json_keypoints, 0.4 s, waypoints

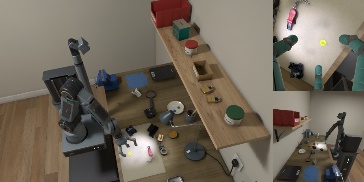R 286 346 99, 13 29 -95, -6 -95 -30, 96, tips 0 -56 146, 49 28 147, -48 28 147. Camera 1049 348 1469, -67 9 -74, 21 97 -8
{"arm": {"points": [270.5, 310.8, 212.4, 289.2, 401.2, 116.2, 282.4, 290.6, 81.2], "thumb": [0.0, -56.4, 146.5], "index": [48.9, 27.8, 146.6], "middle": [-48.1, 28.3, 146.7]}}

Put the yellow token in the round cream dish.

{"arm": {"points": [281.3, 344.6, 167.8, 286.9, 393.0, 50.1, 280.3, 307.5, 45.9], "thumb": [0.0, -40.0, 141.5], "index": [33.7, 19.4, 141.6], "middle": [-34.1, 19.9, 140.7]}}
